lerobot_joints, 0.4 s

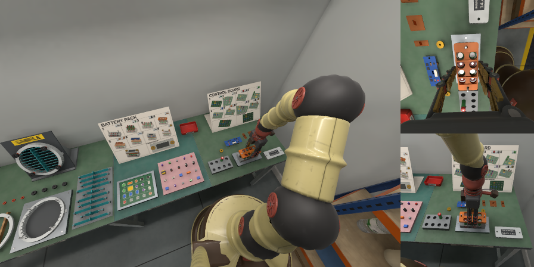R joints 20 9 41 104 0 27 -126, 462 -157 100, 0 0 -100, -96 -28 0, 57. Torso joints 262. Base. Camera 48 186 941, 55 -3 -83, -5 -100 0
{"j1.pos": 20.0, "j2.pos": 8.7, "j3.pos": 40.6, "j4.pos": 103.6, "j5.pos": -0.2, "j6.pos": 27.0, "j7.pos": -126.0, "grip.pos": 43, "t1.pos": 261.5, "forward.pos": 0.0, "left.pos": 0.0, "turn_left.pos": 0.0}

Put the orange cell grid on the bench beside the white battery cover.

{"j1.pos": 20.0, "j2.pos": 8.0, "j3.pos": 40.2, "j4.pos": 103.8, "j5.pos": -0.2, "j6.pos": 27.8, "j7.pos": -126.1, "grip.pos": 37, "t1.pos": 261.6, "forward.pos": 0.1, "left.pos": 0.1, "turn_left.pos": 0.0}
